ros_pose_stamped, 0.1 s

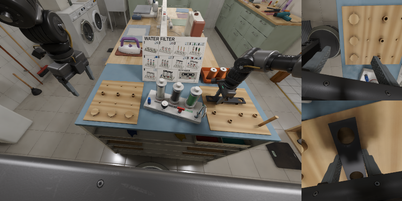R 582 -388 910, 0 0 -100, 100 1 0, 43. L 419 310 1141, 0 0 -100, 97 -24 0, 88. Camera 124 6 1464, 59 5 -80, 9 -100 0
right_pose: {position: {x: 0.5821, y: -0.3883, z: 0.9099}, orientation: {x: 0.704, y: 0.711, z: 0.000, w: 0.000}}
right_gripper: {position: 0.0432}
left_pose: {position: {x: 0.4194, y: 0.3099, z: 1.1413}, orientation: {x: -0.789, y: -0.615, z: 0.000, w: 0.002}}
left_gripper: {position: 0.0883}

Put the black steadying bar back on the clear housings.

right_pose: {position: {x: 0.5823, y: -0.3883, z: 0.9207}, orientation: {x: 0.703, y: 0.711, z: 0.000, w: 0.001}}
right_gripper: {position: 0.0332}
left_pose: {position: {x: 0.4195, y: 0.3100, z: 1.1414}, orientation: {x: -0.789, y: -0.615, z: 0.000, w: 0.002}}
